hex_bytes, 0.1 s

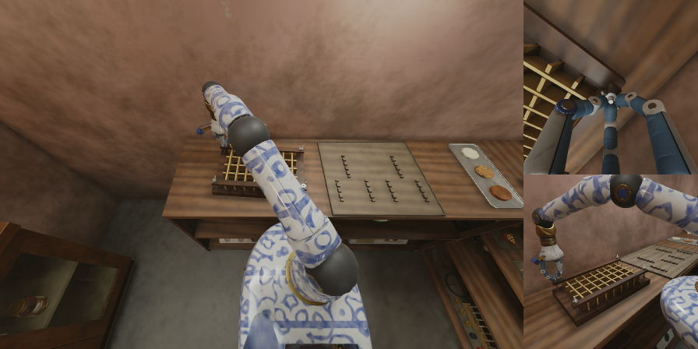R -169 634 584, 0 100 0, -6 0 100, 4, tips 0 -14 145, 13 8 146, -1 0 139. Base. Head 0 57. Camera 727, 0 84 54, 100 0 0

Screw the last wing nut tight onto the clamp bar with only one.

7FA7E68057FC801A11FFF8007C981E8398258287D182381E800800800800800
